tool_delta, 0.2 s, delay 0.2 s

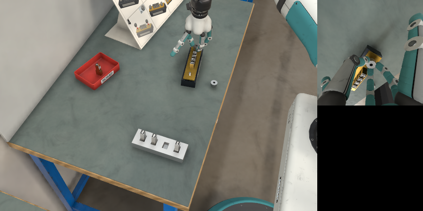R 148 862 965, 0 100 0, 81 0 -59, 21, tips 0 -15 147, 112 -36 130, 14 16 148, -11 16 150, -113 -37 129. Base. Camera 1783, 0 80 61, 100 0 0

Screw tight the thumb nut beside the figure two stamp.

R500502499500500478499t500500499i500500500m500501500r500501500l500500500 B500500500
